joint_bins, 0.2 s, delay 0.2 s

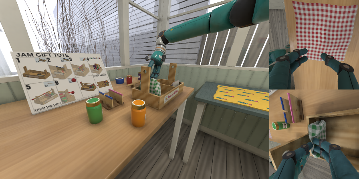R joints 65 88 -64 69 -53 85 -97, 448 -473 132, 0 46 -89, 0 -89 -46, 0, tips 0 -11 146, 12 4 147, -12 5 147. L joints 84 80 -75 111 -83 83 49, 423 296 131, 0 0 -100, 100 -1 0, 35, tips 0 26 145, 12 -26 147, -12 -25 146. Torso joints 484. Base. Head -46 20. Camera 173 -67 242, 66 -67 -34, -72 -70 0

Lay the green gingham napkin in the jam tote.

127 128 127 129 125 125 128 0 128 128 128 128 128 128 128 128 128 128 128 128 128 128 128 128 71 128 128 128 128 128 128 128 128 128 128 128 128 128 128 128
